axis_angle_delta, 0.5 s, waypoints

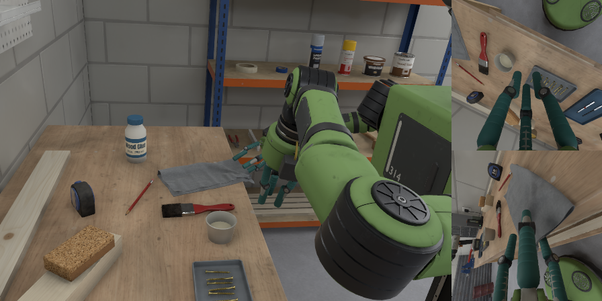R 321 -446 23, 86 34 -38, 15 -87 -46, 47. L 356 -58 163, 9 -24 -97, -76 62 -22, 22. Camera 558 530 538, -17 -89 -43, -99 15 7

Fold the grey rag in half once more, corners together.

right position: 0.0 0.0 0.0; rotation: -0.29 0.74 0.60 0.1; gripper: 0.0
